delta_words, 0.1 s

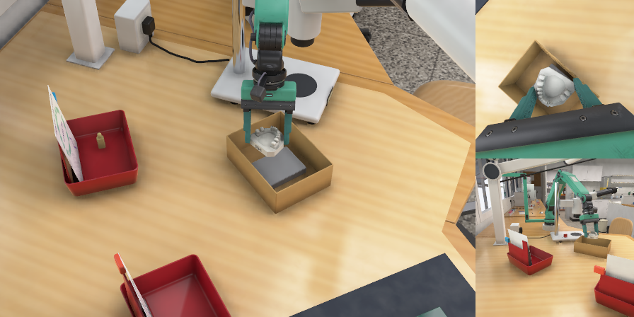R 49 1017 986, -2 94 -34, -100 0 7, 71. Camera 2024, -1 74 67, 100 1 0

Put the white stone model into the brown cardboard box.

R right 13 down 18 away 3 ccw 1 close 8
